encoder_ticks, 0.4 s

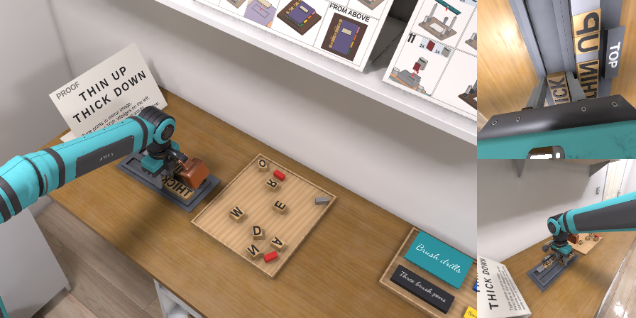R joints 6 3 105 0 71 88, 674 -60 30, 0 1 -100, 100 -7 0, 39. Base. Camera 13 -717 1137, 57 34 -75, 52 -85 1
2113,2087,3248,2052,2856,3051,39,0,0,2048

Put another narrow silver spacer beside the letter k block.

2119,2086,3223,2052,2883,3051,43,0,0,2048
